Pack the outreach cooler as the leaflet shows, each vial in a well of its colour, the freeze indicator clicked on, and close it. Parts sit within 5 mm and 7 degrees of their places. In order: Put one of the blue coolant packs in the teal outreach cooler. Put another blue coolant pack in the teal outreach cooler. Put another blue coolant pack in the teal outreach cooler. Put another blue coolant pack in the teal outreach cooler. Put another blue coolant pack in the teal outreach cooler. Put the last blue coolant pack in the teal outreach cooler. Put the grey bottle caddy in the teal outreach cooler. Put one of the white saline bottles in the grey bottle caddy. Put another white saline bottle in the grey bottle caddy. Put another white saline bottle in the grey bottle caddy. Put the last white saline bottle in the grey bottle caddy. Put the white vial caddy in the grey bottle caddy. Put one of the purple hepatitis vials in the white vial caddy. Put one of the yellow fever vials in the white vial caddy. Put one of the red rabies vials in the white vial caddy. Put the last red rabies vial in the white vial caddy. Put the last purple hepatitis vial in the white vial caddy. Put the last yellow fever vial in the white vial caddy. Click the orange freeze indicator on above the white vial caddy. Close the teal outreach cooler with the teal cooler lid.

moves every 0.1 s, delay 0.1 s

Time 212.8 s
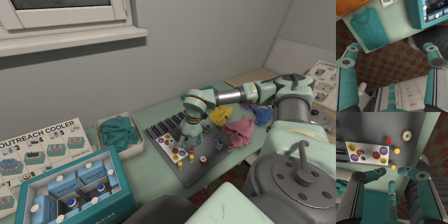C541 R523638353497600500521501402032t500476646i520512647m479512647e592562339 L345549236500600500579500561142t500582647i571459647m429459647e385496178 E462541

R563514528501488499500
R563514528501487499500
R563514527500487499500
R564514527500488498500
R561513526500489499500
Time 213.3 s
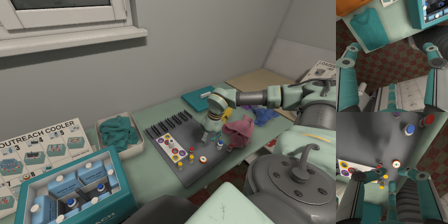C541 R552646365498600500540500408032t500476646i520512647m479512647e606559326 L345549236500600500579500561142t500582647i571459647m429459647e385496178 E462541

R556513524500489499500
R545517519500491499500
R534521514501493499500
R520521508501496499500
R510518504
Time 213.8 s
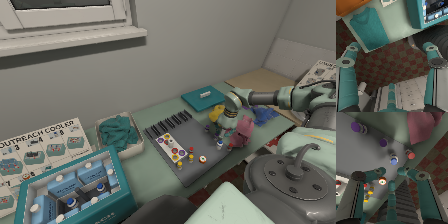C541 R571652374500600499551500414032t500476646i520512647m479512647e607559324 L345549236500600500579500561142t500582647i571459647m429459647e385496178 E462541

R503513500
R501508499
hold
R500501499
hold
